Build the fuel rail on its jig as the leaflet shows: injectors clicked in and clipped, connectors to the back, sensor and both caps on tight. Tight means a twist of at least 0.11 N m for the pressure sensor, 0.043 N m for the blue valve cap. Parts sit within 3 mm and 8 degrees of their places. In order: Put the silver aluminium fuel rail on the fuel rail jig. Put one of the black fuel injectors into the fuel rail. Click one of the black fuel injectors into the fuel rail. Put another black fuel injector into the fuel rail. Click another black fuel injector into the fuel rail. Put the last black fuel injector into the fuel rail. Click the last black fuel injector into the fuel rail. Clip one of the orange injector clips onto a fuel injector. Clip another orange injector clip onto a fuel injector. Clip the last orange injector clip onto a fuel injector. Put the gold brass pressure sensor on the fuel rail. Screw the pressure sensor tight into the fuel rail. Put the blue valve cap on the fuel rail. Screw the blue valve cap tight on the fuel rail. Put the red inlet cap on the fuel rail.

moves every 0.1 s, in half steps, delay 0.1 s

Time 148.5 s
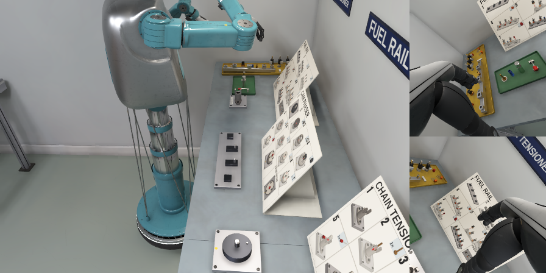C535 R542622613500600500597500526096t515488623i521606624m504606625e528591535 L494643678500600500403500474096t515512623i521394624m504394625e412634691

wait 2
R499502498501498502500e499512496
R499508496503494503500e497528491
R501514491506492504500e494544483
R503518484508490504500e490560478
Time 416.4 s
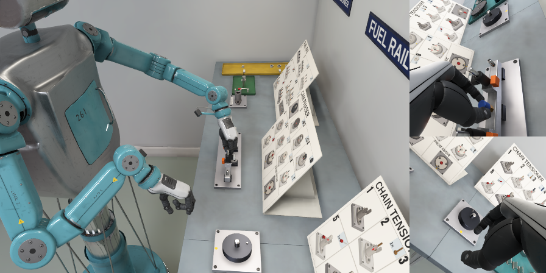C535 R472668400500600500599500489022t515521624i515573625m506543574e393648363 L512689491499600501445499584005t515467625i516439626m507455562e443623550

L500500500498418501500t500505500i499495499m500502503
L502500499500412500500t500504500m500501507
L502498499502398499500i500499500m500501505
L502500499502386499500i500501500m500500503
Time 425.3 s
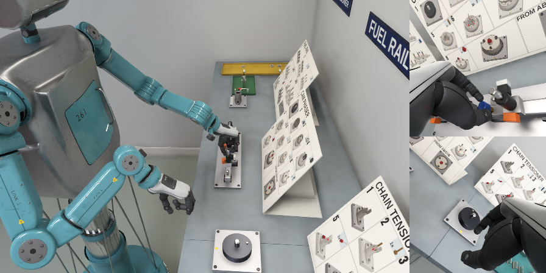C535 R472668400500600500599500489022t515521624i515573625m506543574e393648363 L512689491500600498420499440009t515470624i516437625m507456566e437641526

L497500497503452501500
hold
Lt500501500m500500502
Li499499500
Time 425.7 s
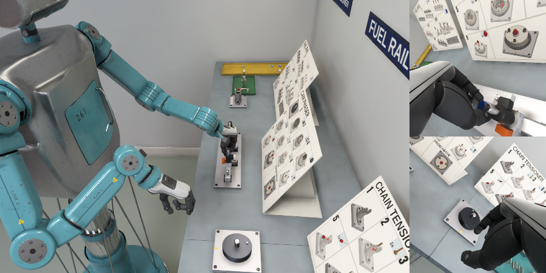C535 R472668400500600500599500489022t515521624i515573625m506543574e393648363 L512689491500600499435499424008t515470624i516437625m507456566e438640519

hold
Lm499500502
Lt500495500i500504500m499500507
hold
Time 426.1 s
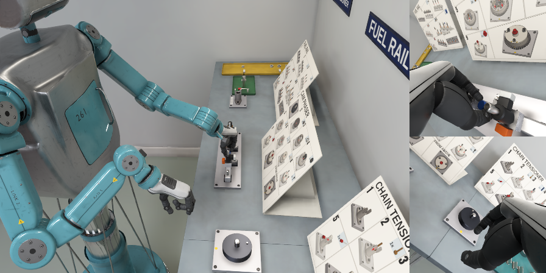C535 R472668400500600500599500489022t515521624i515573625m506543574e393648363 L512689491500600500434499425009t515470624i515436625m506457570e439640519

hold
L502500499500502500500t500501500i501504500
Lt500498499i500502499
L501500502500502500500t501492498i501507498m500500498
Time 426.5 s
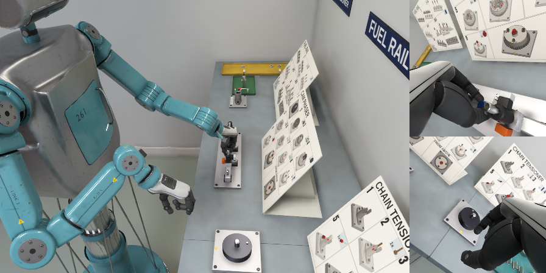C535 R472668400500600500599500489022t515521624i515573625m506543574e393648363 L512689491500600500434499425005t515468624i516440625m506457575e439640519

L500502500500526500500t502485496i502512496m500500497
L500500500500570500500t501484495i502513496
L500500500500602500500t501484495m500500497
L501500502497612499500i502513495m500500497e486474609
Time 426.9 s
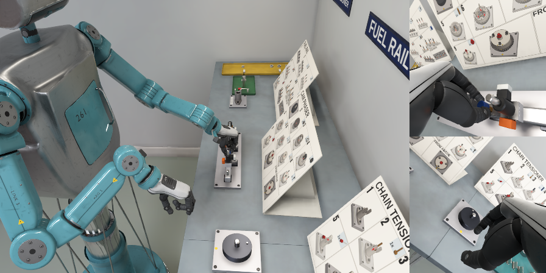C535 R472668400500600500599500489022t515521624i515573625m506543574e393648363 L512690491499600500409499459002t515466624i516441625m506456572e435640531

L500500500497614499500m500500497
L500500500498616501500m500500497
L500500500498610501500
L501498502498598501500t502485495m500500497
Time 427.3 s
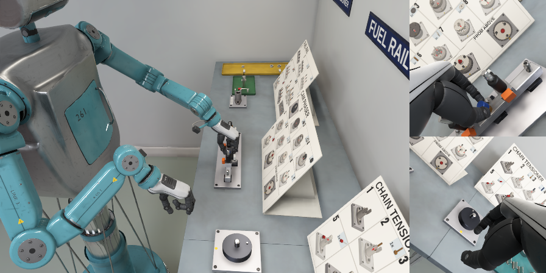C535 R472668400500600500599500489022t515521624i515573625m506543574e393648363 L512690491499600501407499538002t515466624i516441625m506456568e436631548

L501500502498588501500
L501500502498584501500m500500497e538458506
L503498503498582501500
L503498501498576501500t502485495m500500497
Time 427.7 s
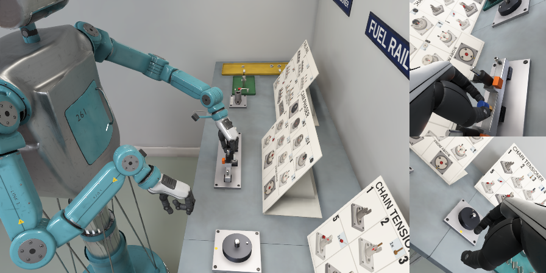C535 R472668400500600500599500489022t515521624i515573625m506543574e393648363 L512690491499600501446499584002t516465624i516441625m506456565e444623550

L502498499497550499500
L502498499
Lm500499499
hold
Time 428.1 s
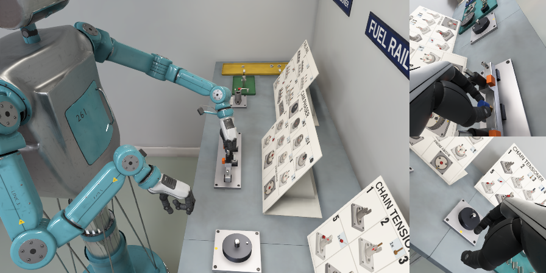C535 R472668400500600500599500489022t515521624i515573625m506543574e393648363 L512690491500600500466500594002t516466624i516441625m506455563e446622547

hold
Lt500492498i501507498
L502498499500494500500t499500500i500500501m500501500
L502498499501466502500t500501500i500499500
L500500500501438502500t500501500i500498500e469514526
L498500501500422500500t500501499i500498499e461526520
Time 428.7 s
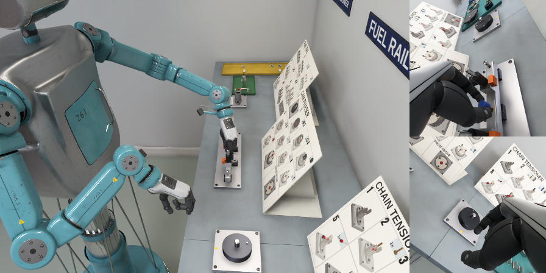C535 R472668400500600500599500489022t515521624i515573625m506543574e393648363 L512690491499600500451499587005t516468625i516440625m506456563e443623550

L498500501500416500500t501502500i500498500
L500498500500414500500i500498500
L502500499500408500500t500501500
L502500499502396499500t500501500m500500502
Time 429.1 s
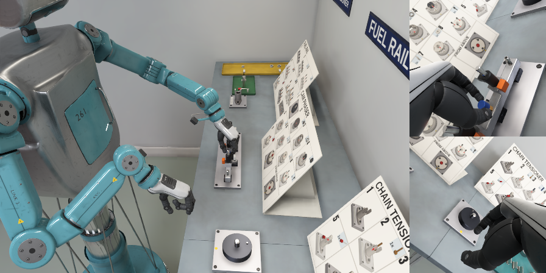C535 R472668400500600500599500489022t515521624i515573625m506543574e393648363 L512689491499600500411499545008t516470624i516437625m506456563e436630549

L502500499502386499500t499501500
L500500500502384499500i499499500m500501506
L500502500502384499500t499501500
L500502500503384501500m500502505
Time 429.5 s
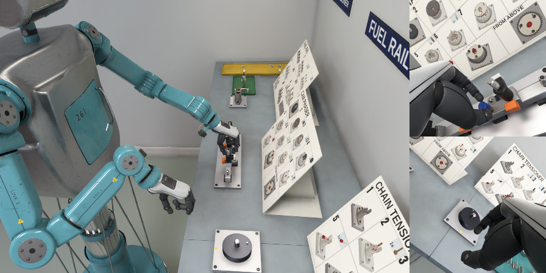C535 R472668400500600500599500489022t515521624i515573625m506543574e393648363 L512689491499600499403499477009t516470624i516436625m506456565e435639537

L497500499503408501500m500499506
L497500497504452501500m500498504
Lm500499504
hold
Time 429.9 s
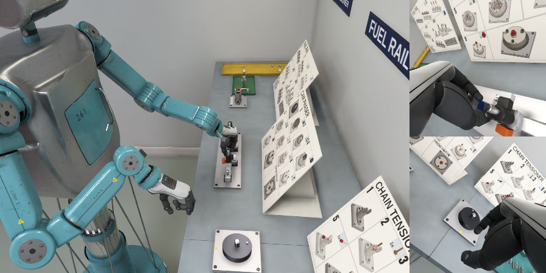C535 R472668400500600500599500489022t515521624i515573625m506543574e393648363 L512689491500600499434499425010t515471624i515435625m506457572e438641519

Lm500500502
hold
hold
Lt500495500i501504500
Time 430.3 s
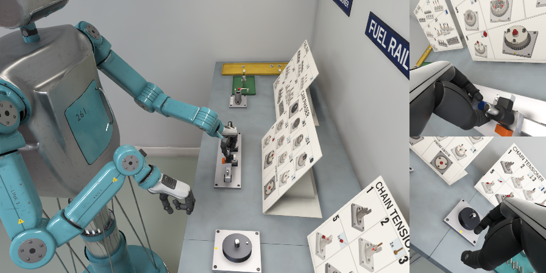C535 R472668400500600500599500489022t515521624i515573625m506543574e393648363 L512689491500600500434500425010t515471624i515435625m507457574e438641518

hold
L500502500498502501500
Lt500501500i500504500
L499502503500502500500t500499500i499500500
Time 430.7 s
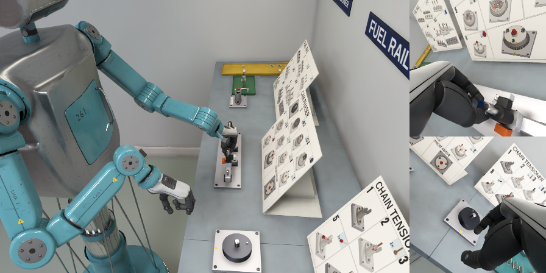C535 R472668400500600500599500489022t515521624i515573625m506543574e393648363 L512689491500600499434499425005t515467625i516439625m507456575e438641518

L499502503500508500500t500494498i500504498m500500499
L500502500500546500500t501492498i501505498m500500497e492500554
L501500502500588500500t500493498
L499500503500610500500t500492498i501506499m500500497
